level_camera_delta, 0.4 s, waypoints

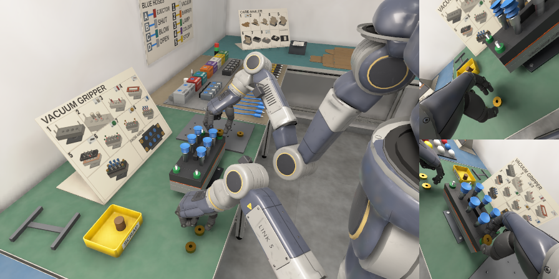R 33 472 724, -1 100 0, -98 -1 -19, 23, tips 15 26 125, 24 64 126, 6 65 126, -10 40 66, -22 39 59. L -26 566 433, 0 100 0, 92 0 -39, 37, tips 15 -21 125, 24 -73 126, 6 -73 126, -10 -40 66, -22 -39 59. Base. Camera 1411, 0 57 82, 100 0 0

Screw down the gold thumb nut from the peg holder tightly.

R500500500500500500482t500506499i499493499m500494498r500500500l500500500 L500500500500500500501t500500500i500500500m500500500r500500499l500500500 B500500500
